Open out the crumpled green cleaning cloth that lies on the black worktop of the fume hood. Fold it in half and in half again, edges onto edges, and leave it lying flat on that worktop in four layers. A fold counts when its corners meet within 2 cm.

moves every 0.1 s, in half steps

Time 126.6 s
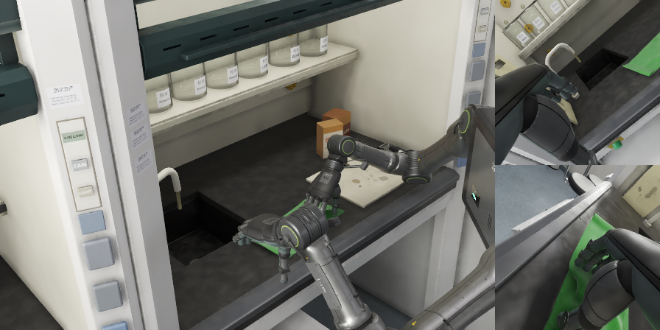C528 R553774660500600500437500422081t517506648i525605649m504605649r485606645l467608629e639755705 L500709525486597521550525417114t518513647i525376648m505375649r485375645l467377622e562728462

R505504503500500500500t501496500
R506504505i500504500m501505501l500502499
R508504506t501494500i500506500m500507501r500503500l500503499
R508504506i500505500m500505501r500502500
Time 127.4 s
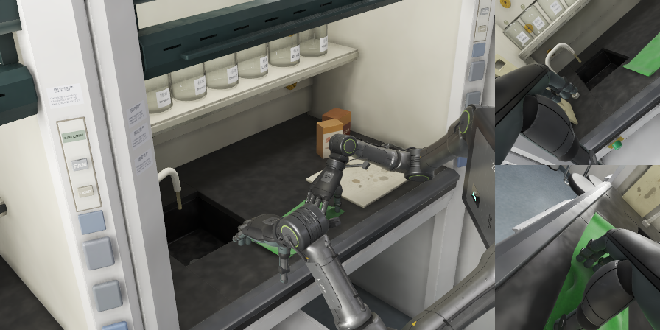C528 R554774662499600500437499422102t519496648i525617649m505615649r485614645l467615626e641754707 L500709525486597521550525417114t518513647i525376648m505375649r485375645l467377622e562728462

R507502508t500491499i500503500m500511500r500506500l500505498
R507502508t500492499
R508502506t500492498i500505500m500511500r500506500l500504498
R508502506i500503500
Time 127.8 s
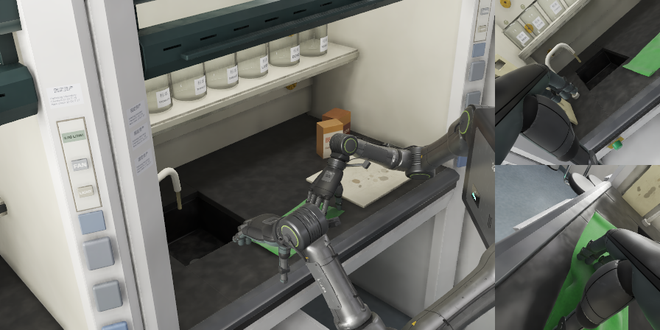C528 R555774663499600500437499422114t518487647i525622649m505625649r485621645l467619625e643753708 L500709525486597521550525417114t518513647i525376648m505375649r485375645l467377622e562728462

R508502506t500494498i500504499m500509499r500505500l499505497
Rt499500500i500502499
Rt499503501m500502499
R504496502i500503499m499500500
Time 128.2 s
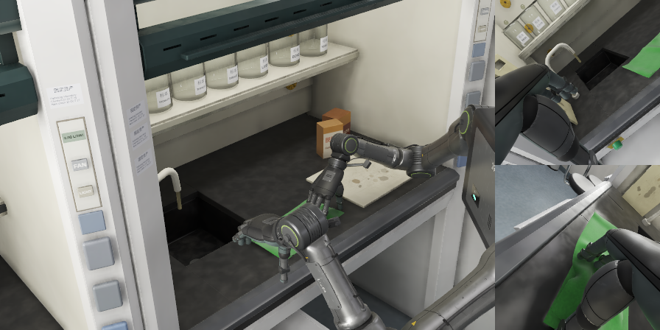C528 R556774664499600499437499422114t518486646i525622649m505630648r485624645l467619624e644752709 L500709525486597521550525417114t518513647i525376648m505375649r485375645l467377622e562728462

R504486502m499498500
R502470501m499497501
R503450499m500496501
R501442498i500501500m501496501
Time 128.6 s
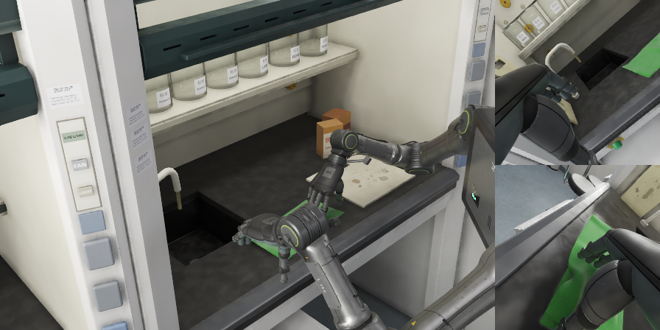C528 R556770664500600500437500422114t517487647i525624648m504627649r485624645l467619624e643749711 L500709525486597520550525417114t518513647i525376648m505375649r485375645l467377622e562728462

R503448499i500499500
R503462499i500499500
Rm500499500
hold
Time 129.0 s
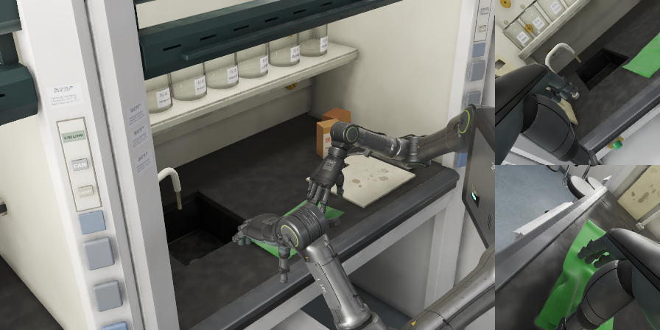C528 R556764664500600500437500422114t517487647i525623648m505625649r485624645l467619624e641745715 L500709525486597521550525417114t518513647i525376648m505375649r485375645l467377622e562728462

R501496498
hold
hold
hold
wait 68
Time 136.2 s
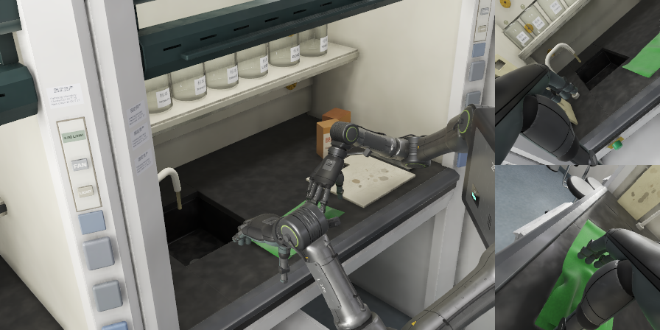C528 R556764664500600500437500422114t517488647i525624648m505624649r485624645l467620624e640745715 L500709525486597521550525417114t518513647i525376648m505375649r485375645l467377622e562728462

hold
hold
hold
hold
hold
hold
hold
hold
Rl500502499
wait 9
R503494499 L504494497
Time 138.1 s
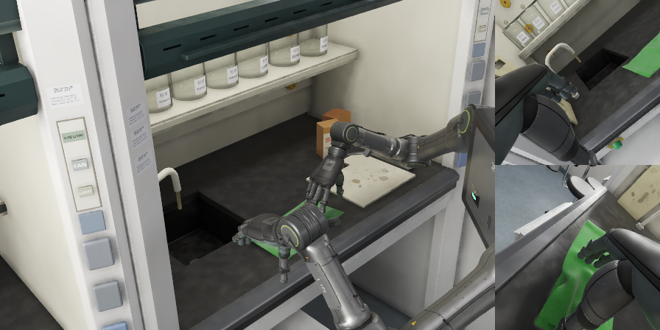C528 R556764664500600500437500422114t517488647i525624648m505624649r485624645l467622623e640745715 L500709525486597521550525417114t518513647i525376648m505375649r485375645l467377622e562728462

R503484499e495490496 L504484497e498488504
R503470499e495476496 L504470497e498472504
R503452499e495460496 L503454499e498456504
R503438499e494448499 L503440499e496444505
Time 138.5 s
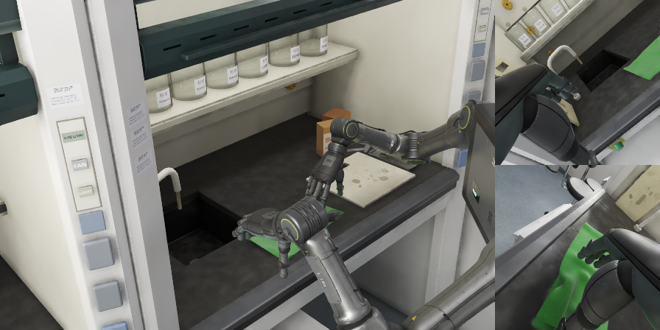C528 R556759664500600500437500422114t517488647i525624648m505624649r485624645l467622623e640741715 L500704525486597520550525417114t518513647i525376648m505375649r485375645l467377622e562724461

R503432499e491442500 L503432499e494438504
R501434498e492444498 L501434498e496438505
R501440498e494446495 L502440496e498442504
R501440498e495446496 L502442496e498442504
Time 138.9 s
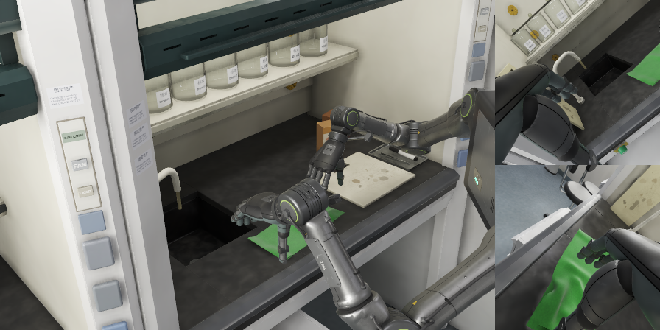C528 R556749664500600500437500422114t517488647i525624648m505624649r485624645l467622623e640731715 L500694525486597520550525417114t518513647i525376648m505375649r485375645l467377622e561714461

R503440499e495446496 L504442497e498444504
R504440497e495446496 L503442499e498444504
R504440497e495446496 L503440499e498444504
R503440499e495448496 L503440499e498444504
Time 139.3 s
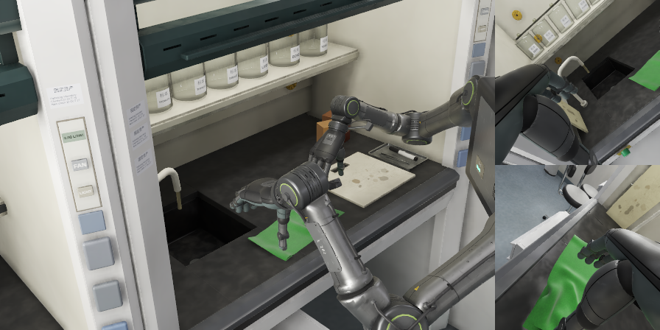C528 R556739664500600500437500422114t517488647i525624648m505624649r485624645l467622623e640722715 L500684525486597520550525417114t518513647i525376648m505375649r485375645l467377622e561705461

R503442499e495448496 L504442497e498444504
R503444499e495450496 L504444497e498446504
R503446499e495452496 L504446497e500448504
R503452499e497456492 L503452499e502452505
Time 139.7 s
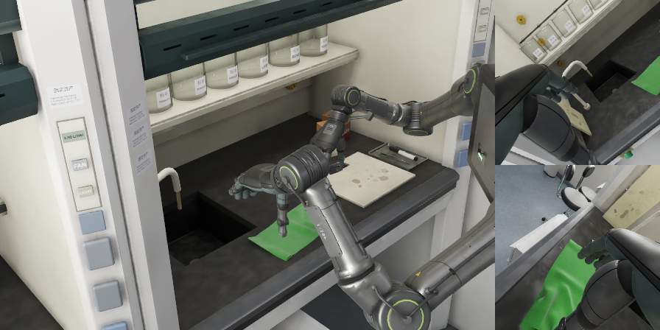C528 R556731664500600500437500422114t517488647i525624648m505624649r485624645l467622623e640713716 L500676525486597520550525417114t518513647i525376648m505375649r485375645l467377622e561696461

R501462498e499466488 L503464499e505462504
L503478499
hold
hold
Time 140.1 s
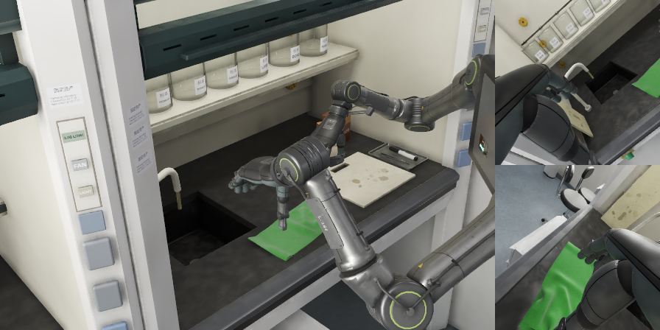C528 R556727664500600500437500422114t517488647i525624648m505624649r485624645l467622623e640708714 L501672525486597521550525417114t518513647i525376648m505375649r485375645l467377622e562691462

hold
hold
hold
hold
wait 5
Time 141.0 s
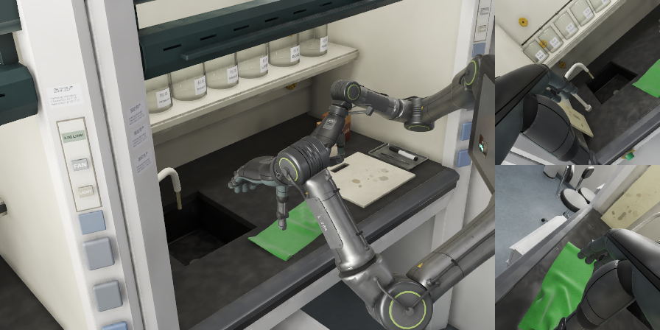C528 R556727664500600500437500422114t517488647i525624648m505624649r485624645l467622623e640708714 L500672525486597520550525417114t518513647i525376648m505375649r485375645l467377622e562691461

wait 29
R503502499500506500500t500502501i500498501m500498500r500498500l500499501
R504508502500514500500t500504501i500496501r500499500
R502518505499526502500m500496500r500496500l500498501
R502526510499536502500t500508502i500496501m499500500r500495500l500497502
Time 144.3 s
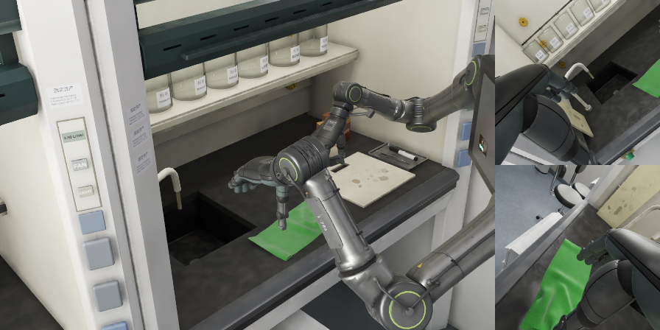C528 R555729665500600500431500428111t518491648i525619649m505622649r485622645l467621624e642708714 L500672525486597521550525417114t518513647i525376648m505375649r485375645l467377622e562691462

R501534512499544502500t500502500i500499500m500499500r500500499l500501499
R502538514501548503500t500503500i500497500m500497500r500499500l500499500
R502540514501550503500i500497500m500495500r500497500l500498501
R500540513501552503500t500503500i500497500m500495500r500495500l500497501
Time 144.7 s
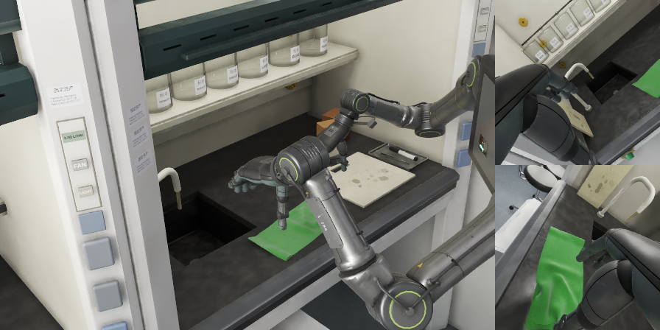C528 R555735667499600500414499449104t518495648i525616650m505618649r485618645l468616626e649713712 L500672525486597521550525417114t518513647i525376648m505375649r485375645l467377622e562691461

R500540513501552503500t500503500i500497500m500495500r500496500
R500540513501552503500i500499500m500499500r500495500l499499501
R500540513501552503500t500511501i500495500m500497500l499501500
R500540513502552501500t500501500i500499500r500498500l499500500
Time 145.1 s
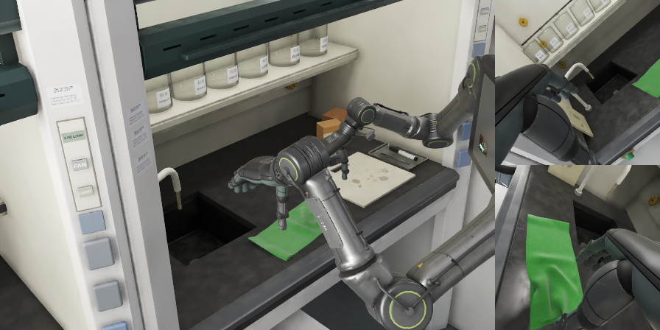C528 R555742670498600500403498476093t518502649i525612650m505615649r485613645l467613627e654720706 L500672525486597521550525417114t518513647i525376648m505375649r485375645l467377622e562691462

R500540513502552501500t500503500i500497500m500495500r500497500
R501540512502550501500t500500499i500497499m500495500r500495500l500497501
R501540512501550503500m500495500
R501540512501552503500t500503500i500497500m500495500r500495500l500499500
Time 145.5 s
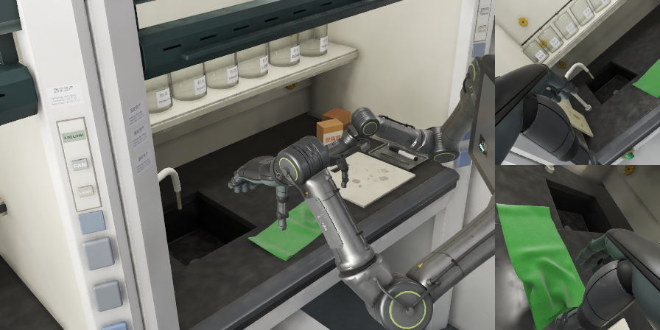C528 R555748672498600500400498501088t518503648i525608649m505610649r485609645l468607630e657729696 L500672525486597520550525417114t518513647i525376648m505375649r485375645l467377622e562691462

R500540513502552501500i500498500m500499500
R500540513502552501500t500509501i500494501m500498500r500496500l499500500
R500542513502552501500t500500499i500499500r500499500
R500542513502552501500t500502500i500497500m500495500r500496500l499500499
